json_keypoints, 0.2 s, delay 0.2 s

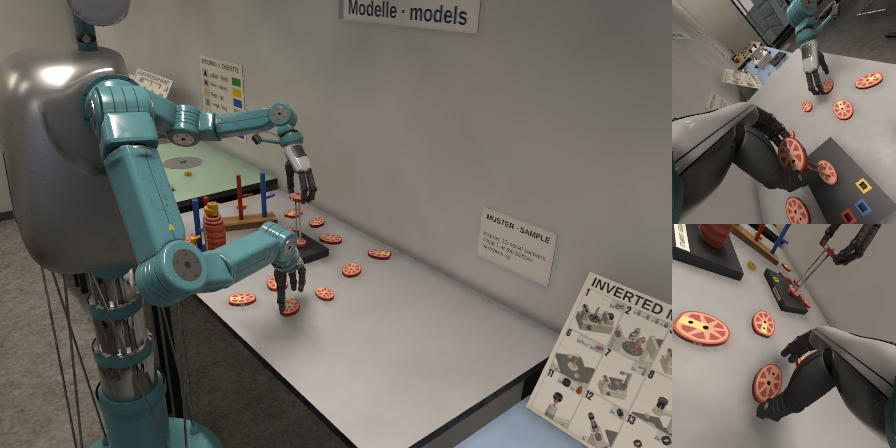R 357 -230 38, 0 0 -100, 73 68 0, 80, tips 15 -1 125, 22 94 126, 4 94 126. L 511 13 182, -1 0 -100, -8 100 0, 54, tips 16 -8 125, 22 -77 125, 4 -75 126. Base. Camera -146 -1298 750, 46 79 -41, 86 -51 0
{"right": {"points": [357.2, -230.2, 157.7, 320.6, -264.0, 37.7, 393.4, -196.0, 37.6], "thumb": [15.1, -0.5, 124.5], "index": [21.6, 94.1, 126.0], "middle": [3.7, 94.1, 125.6]}, "left": {"points": [512.0, 12.7, 302.2, 507.9, 49.9, 182.4, 513.8, -23.6, 182.1], "thumb": [15.8, -7.7, 124.5], "index": [21.5, -77.4, 125.3], "middle": [3.5, -75.4, 125.6]}, "base": [0.0, 0.0, 0.000]}

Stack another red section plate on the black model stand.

{"right": {"points": [357.2, -230.2, 157.6, 320.8, -263.9, 37.7, 393.3, -196.1, 37.6], "thumb": [15.2, 0.1, 124.6], "index": [21.6, 94.3, 126.0], "middle": [3.7, 93.7, 125.6]}, "left": {"points": [512.1, 12.4, 298.0, 508.7, 42.2, 178.2, 513.3, -16.4, 177.9], "thumb": [14.8, -21.7, 123.5], "index": [20.4, -68.5, 123.7], "middle": [3.9, -70.0, 123.9]}, "base": [0.0, 0.1, 0.000]}
